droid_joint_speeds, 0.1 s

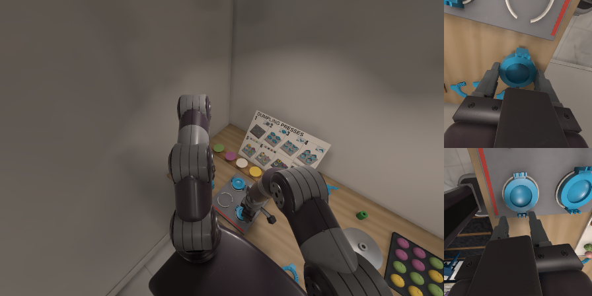R joints -54 51 17 94 0 18 -42, 295 141 86, 0 1 -100, 99 11 0, 41. L joints 43 43 24 110 0 3 -130, 294 406 82, 0 0 -100, -100 -4 0, 67. Torso joints 805. Base. Camera 0 54 878, 50 42 -76, 65 -76 0

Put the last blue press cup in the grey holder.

[0.33, -0.43, 0.39, 0.72, 0.14, -0.65, -1.27, 0.63, -0.36, -0.15, 0.15, 0.24, 0.13, -0.27, 0.20, 0.41, 0.002, 0.000, 0.000, 0.00]
